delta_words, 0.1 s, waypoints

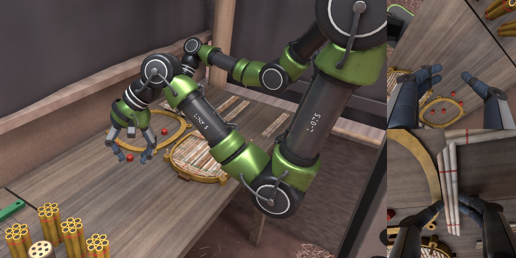R -7 647 1183, 1 100 0, 55 0 83, 26, tips 0 -22 146, 12 21 146, -12 21 146. L -122 507 682, 0 100 0, -100 0 -8, 36, tips 0 27 145, 12 -26 147, -12 -26 146. Base. Camera 675, 3 53 85, 100 -5 0

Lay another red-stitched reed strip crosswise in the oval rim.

R left 38 up 1 near 8 tipaway 0 close 15t500503499i500498500m500499500 L right 0 tipaway 0 open 1t500499500i500500500m500499500 B500500500
